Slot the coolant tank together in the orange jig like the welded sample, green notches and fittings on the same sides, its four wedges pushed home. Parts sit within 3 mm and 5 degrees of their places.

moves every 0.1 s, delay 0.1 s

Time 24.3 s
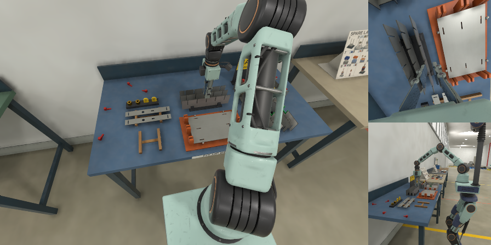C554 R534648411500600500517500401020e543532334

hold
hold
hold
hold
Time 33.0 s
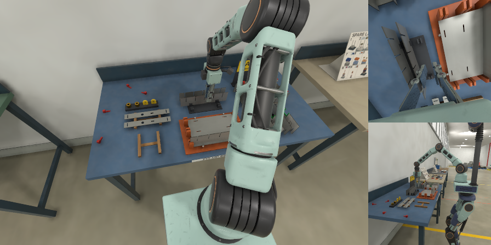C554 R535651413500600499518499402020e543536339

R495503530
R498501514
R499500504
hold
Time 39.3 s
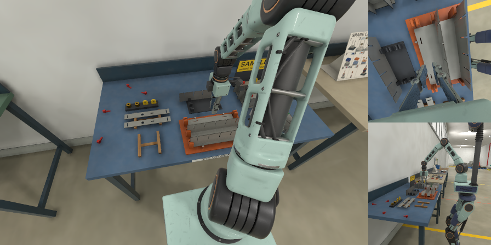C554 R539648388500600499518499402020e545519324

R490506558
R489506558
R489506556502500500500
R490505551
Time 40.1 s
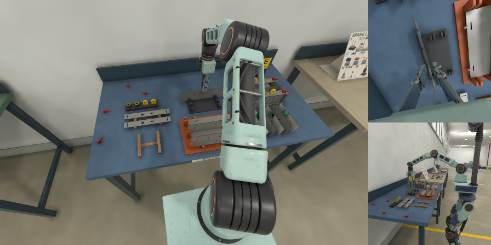C554 R531652431500600500518500402020e538551349

hold
R500500500
R500500501
hold
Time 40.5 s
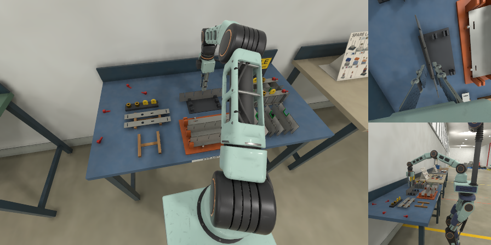C554 R531652432500600501518501402020e538552349

hold
hold
R500511500
R500522500
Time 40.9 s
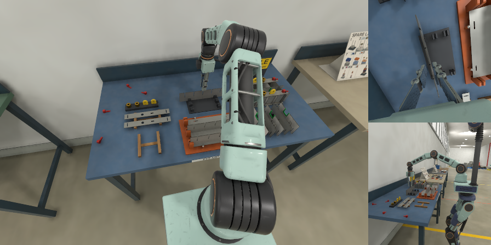C554 R531653432500600501518501402020e538552349

R500525501e503514505
R500521501
R501512500
hold
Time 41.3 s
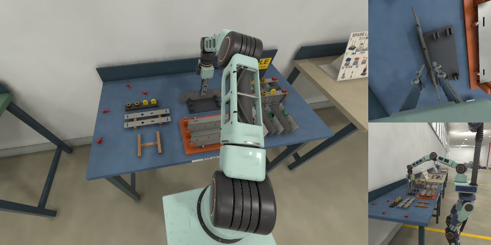C554 R531663432500600501518501402020e539557351

hold
R500500500500500500480
hold
hold
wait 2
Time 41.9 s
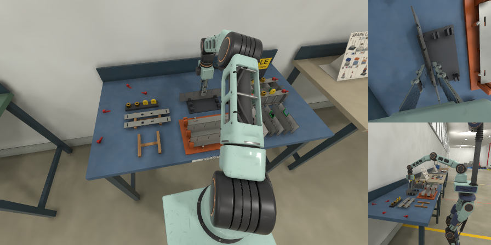C554 R531663432500600501518501402020e539558351

hold
hold
hold
hold
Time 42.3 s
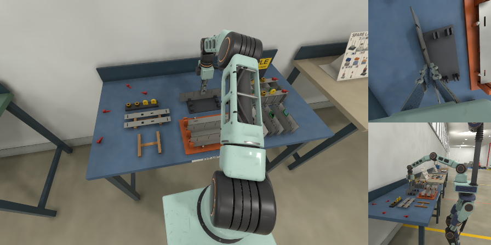C554 R531663432500600501518501402003e539558351

hold
hold
hold
R500488500
R500476499
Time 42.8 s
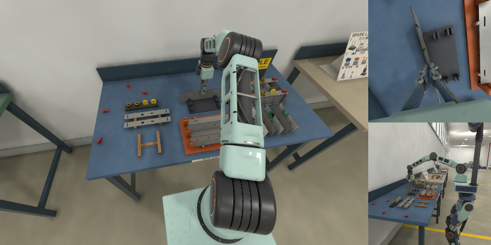C554 R531663432500600500518500402003e539558351

R502464492
R504462480
R507472463
R509484448
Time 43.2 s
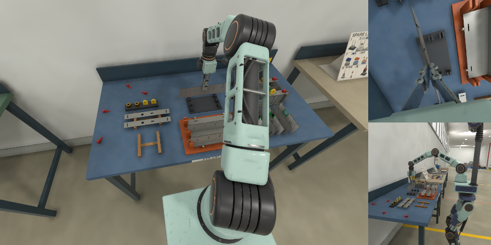C554 R533649426500600502518502402003e540546346

R511491441e512455465
R511491440e511461464
R510494442
R509497448
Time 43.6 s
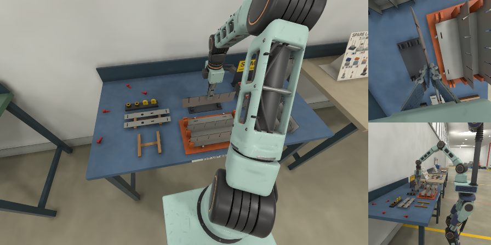C554 R537645401500600502518502402003e544526331

R506502465
R504506481
R502506491
hold
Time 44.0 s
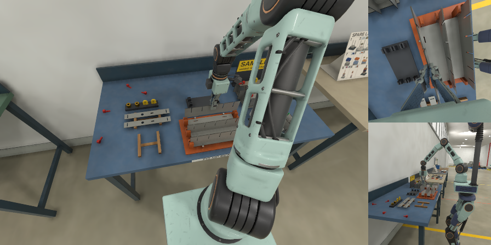C554 R539647387500600501518501402003e545518322

hold
hold
hold
R500502500
R500506500
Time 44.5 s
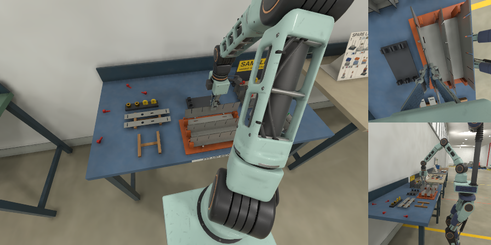C554 R539648387500600501518501402003e545518322

R500511500499500500500
R499513500
R499515499499500500500
R500515499499500499500
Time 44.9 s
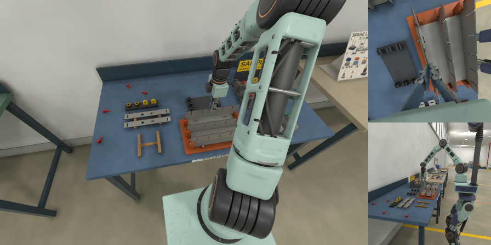C554 R539653387500600500518500402003e545521325

R501511499
R501507499
R500503498
hold
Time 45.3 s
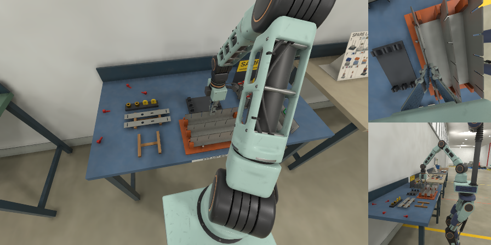C554 R539658387501600499518499402003e545523328

hold
R500501498499500500510
hold
hold
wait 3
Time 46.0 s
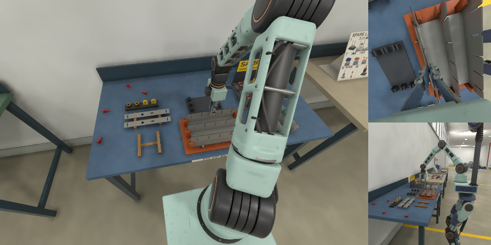C554 R539658387501600499518499402011e545524328

R499500501
hold
R500493500
R500481500
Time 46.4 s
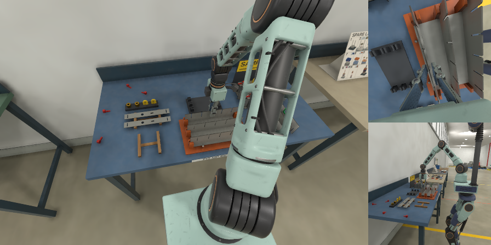C554 R539658387501600499518498402016e545524329

R509475498500506500504e505488485
R525476495500517500500
R542484492500528500500
R554493491501537500500
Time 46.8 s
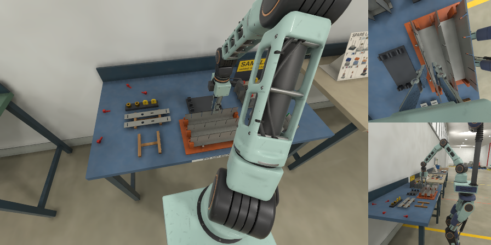C554 R544649386501600499506499400020e546519323

R559499489501541500500
R561501489500542499500
R561501489500542499500e517503498
R561503489501542499500
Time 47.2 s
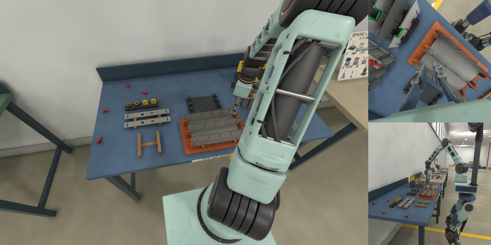C554 R569647381500600500449500414020e552518319

R560506488501541499500
R556511490501539499500
R547513492500532499500
R532511494500522500500
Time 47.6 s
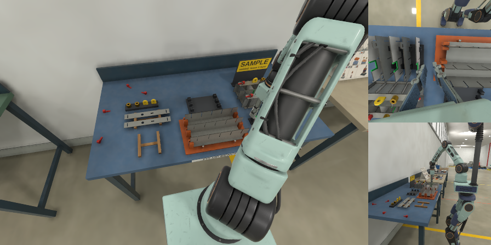C554 R595650376500600501408501460020e560522320

R518506496500513499500
R507502498
hold
hold
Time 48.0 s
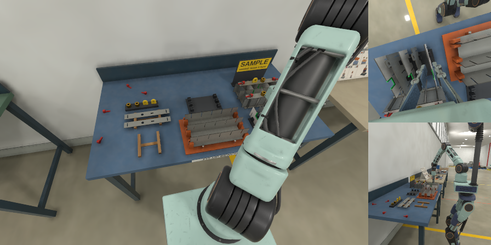C554 R605653374501600500402501482020e563525322

R500500500
hold
hold
R500511500
R499522500
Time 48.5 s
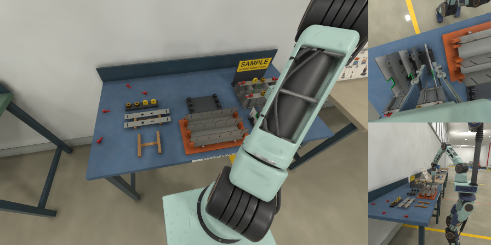C554 R605654374501600500402501482020e563525322

R499525500e510512506
R499521500e509510504
R501512499501500500500e505506503
hold
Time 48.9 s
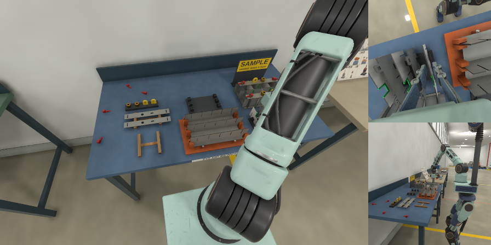C554 R604663374501600500402501482020e566530325

hold
R500499500500500500480
R500500500
hold
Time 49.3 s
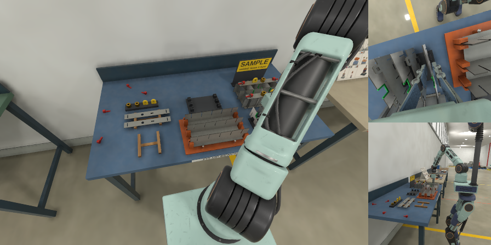C554 R605664374501600501402501482013e567530326

hold
hold
hold
hold
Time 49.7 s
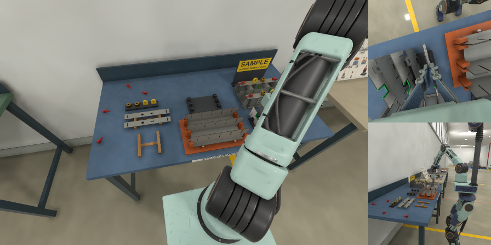C554 R605664374501600501402501482002e567530326

hold
R500486500
R498471500500498500500
R493458500500491500500
R485453499500483500500
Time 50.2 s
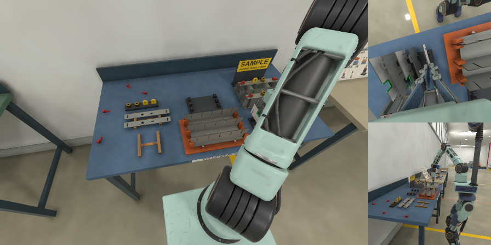C554 R603653374501600501403501476002e563524321

R474454500500470500500
R464461499500458500500
R460476498499453501500
R460491498499453501500e495490486
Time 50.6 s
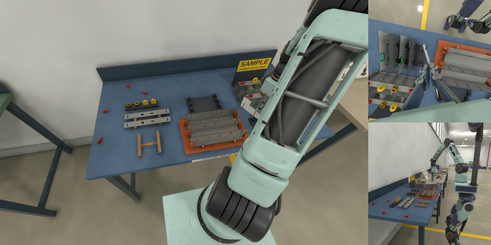C554 R591637374502600501425502433002e557515313

R460498499500453501500
R460499499500452501500
R460499498500453500500
R460500498500453500500
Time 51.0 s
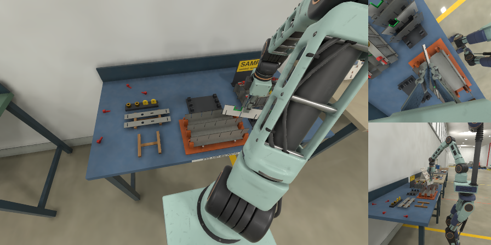C554 R574636373501600501488501401002e554511308

R459500498500453501500
R460499498499453501500e499498496
R460499498499452501500e500499497
R461499498500453501500e499499499
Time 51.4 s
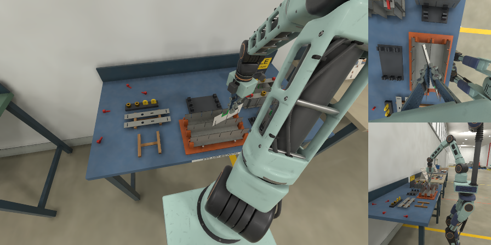C554 R556636372501600501558500418002e551509305

R460500498500453501500e498499501
R461500498500454500500e498501503
R461500498499454501500
R463500498499457501500
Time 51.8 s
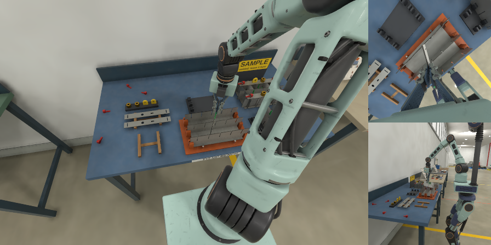C554 R538637372501600501597499477002e550509306

R474503499500470501500
R484507500500481501500
R493506500500491501500
R498502500
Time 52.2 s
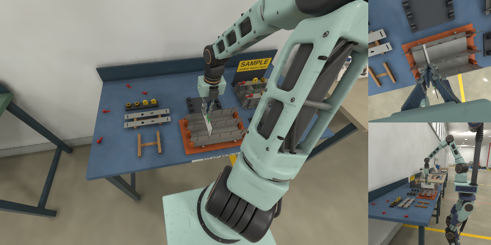C554 R528639371500600501598500518002e550510308

hold
hold
hold
R500503500500500499500
R500508500
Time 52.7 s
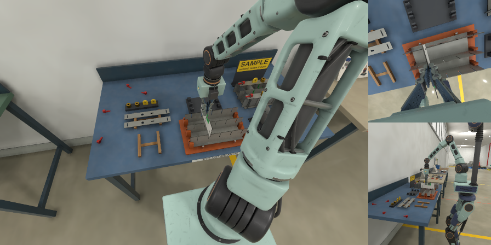C554 R528639371500600501598500518002e550511309

R499515500
R500519499
R500519499
R500518500
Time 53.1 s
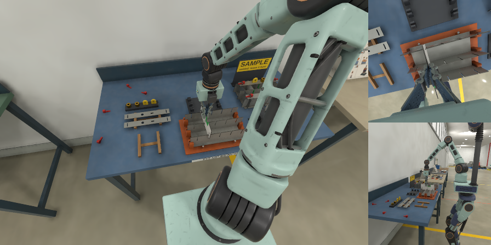C554 R528645371501600501598499518002e550513313

R500518500
R500519500
R500518500
R500515499
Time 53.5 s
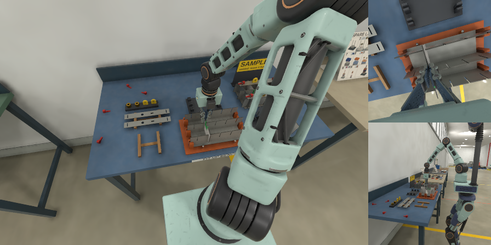C554 R528654371501600501598499518002e550517319

R500508499
hold
hold
R500502499500500500510
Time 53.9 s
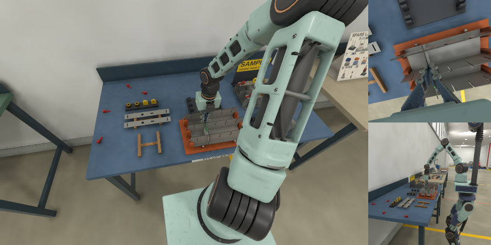C554 R528658372501600501598499518002e550519322

Re504502501
hold
hold
R500492500
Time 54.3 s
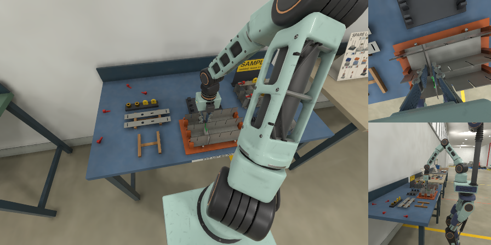C554 R528659371501600501598499518016e551520322

R500479500
R508473501500507500504
R522477502500520500500
R536486503499533500500
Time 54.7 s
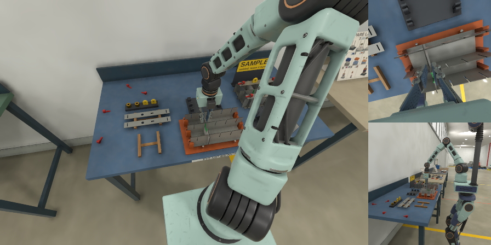C554 R529651372501600502599499514016e551516317

R545495504500542501500
R549499504500546501500
R551500504500547500500
R550500504500547499500e510504500
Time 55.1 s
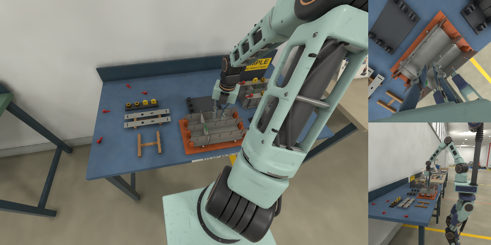C554 R548647373500600501590500456020e553514312

R551501504500548499500
R552500503500548500500
R550500504500546500500
R551500504500547499500
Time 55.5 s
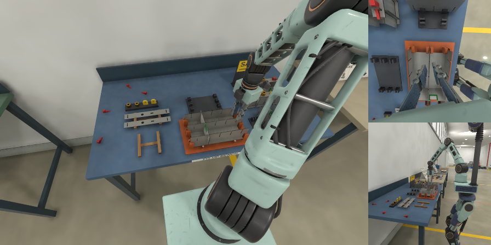C554 R570647374500600501538501408020e558515313

R550501504500546499500
R550502504500547499500
R552502504501548499500e513513509
R550502504501547499500e514515509
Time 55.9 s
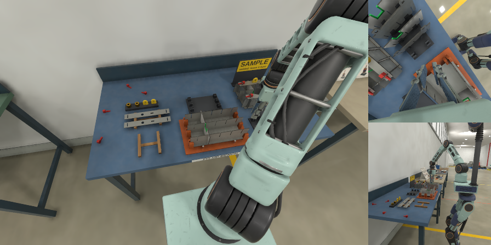C554 R593648376500600500467500406020e562520317

R552502503500547499500e514518512
R549502504500545499500
R545502504500542499500
R534506502501532499500
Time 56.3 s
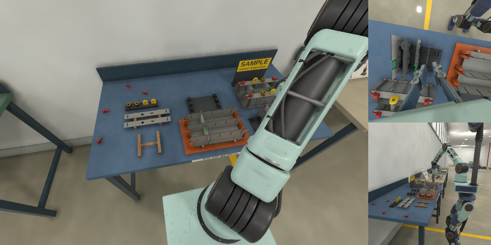C554 R615648377500600500413500450020e568528322

R519513501501518499500
R509514500500509499500
R503507501
hold
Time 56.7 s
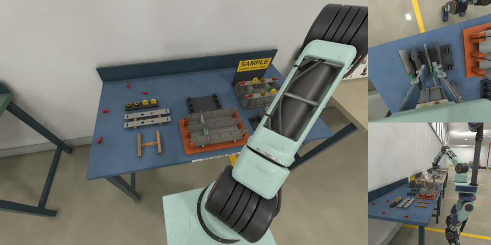C554 R625653378500600500402500482020e572535326

hold
hold
hold
R500511500
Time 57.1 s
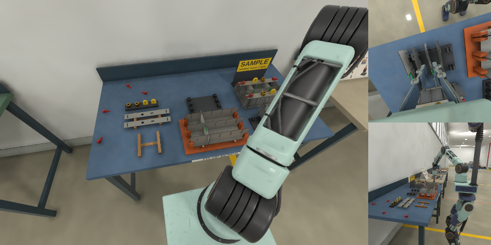C554 R625653378501600500402501482020e572535326

R500521500
R500525500
R500520500
R500512499
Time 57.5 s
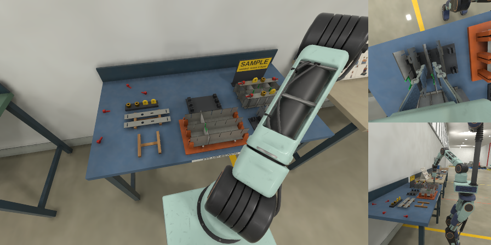C554 R625661378501600500402501482020e574539328

hold
hold
R499500500500500500480
hold
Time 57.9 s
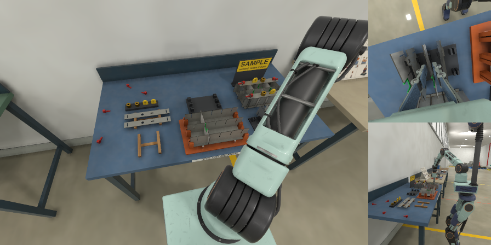C554 R625663378501600500402501482020e574540329

R500500500
hold
hold
hold
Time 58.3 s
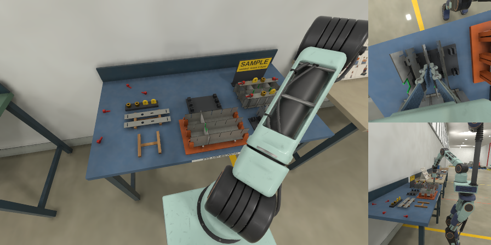C554 R625663378501600500402501482002e574540329

hold
hold
R500487500
R500473500
R498460501501497500500e494479487
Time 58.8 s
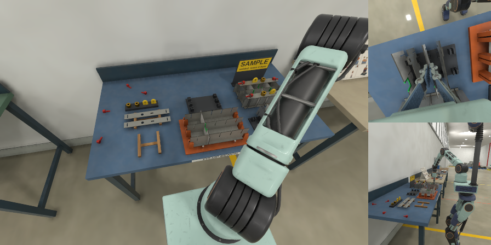C554 R625660378501600500402501482002e574539328

R494455500500492500500e492476484
R485454499500480500500
R474461500500468501500
R468475499500460500500
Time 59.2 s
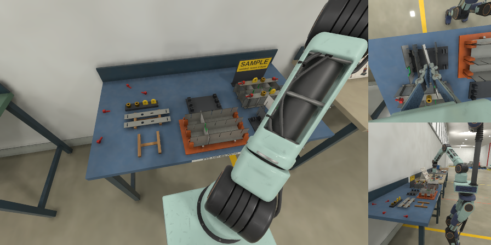C554 R620641377501600501408501460002e569529322

R467490499499457500500
R466497499499456501500
R466498500500455501500
R465498499500454501500
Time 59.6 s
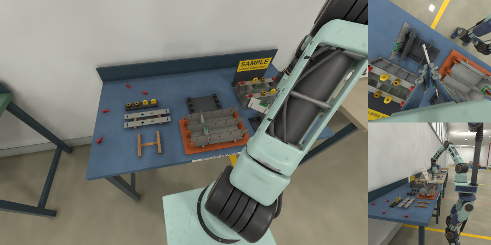C554 R604637377501600501459501409002e563519314

R465497499500455501500e497491489
R465498499500455501500e498492489
R467499499500457500500e497493491
R465499499500456500500
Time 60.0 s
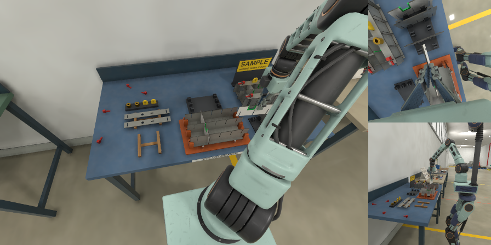C554 R589636377501600501527501404002e561515310

R466499499499456501500
R466499499499455501500
R466500499500456501500
R465500499500456501500
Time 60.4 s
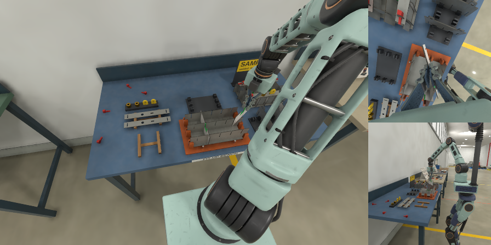C554 R575636377501600501577500436002e560514308

R466499498500457500500e501498497
R468499499500458500500e502499497
R470500499500461501500
R478504499499472501500
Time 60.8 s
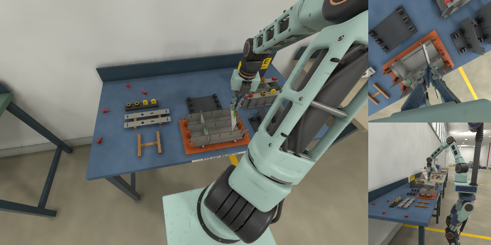C554 R561637377501600501600499495002e559512307

R487507500499483501500
R494506500500492501500
hold
R500499499500500500500
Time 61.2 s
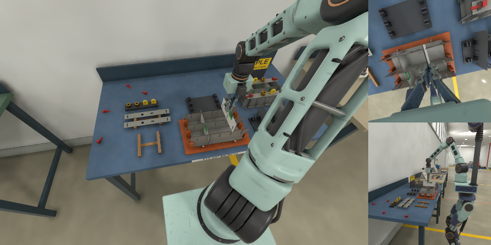C554 R556639376500600501598500518002e560514308

hold
hold
R500503500500500499500
R500508499
R500515499
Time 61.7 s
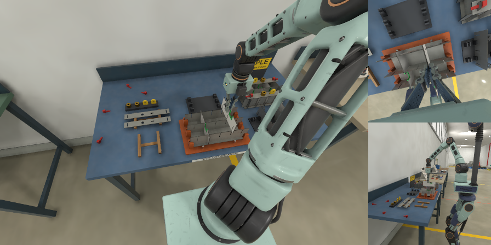C554 R556640376500600501598499518002e560514308

R500519500
R500519500
R500518500
R499519500
